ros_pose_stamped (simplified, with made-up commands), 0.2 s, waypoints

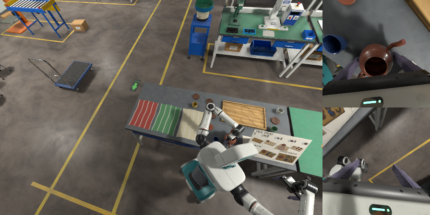R 368 -349 958, 0 0 -100, 0 -100 0, 128. L 362 146 828, 0 0 -100, 100 9 0, 128. Base. Camera -364 -1 2284, 18 49 -85, 88 -47 -8
right_pose: {position: {x: 0.3685, y: -0.3493, z: 0.9581}, orientation: {x: -1.000, y: 0.000, z: 0.000, w: 0.002}}
right_gripper: {position: 0.1280}
left_pose: {position: {x: 0.3624, y: 0.1461, z: 0.8282}, orientation: {x: -0.674, y: -0.739, z: 0.000, w: 0.000}}
left_gripper: {position: 0.1280}
base: {forward: 0.0000, left: 0.0000, turn_left: 0.000}

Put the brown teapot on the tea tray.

left_pose: {position: {x: 0.3625, y: 0.1461, z: 0.8284}, orientation: {x: -0.673, y: -0.739, z: 0.000, w: 0.000}}
left_gripper: {position: 0.0950}
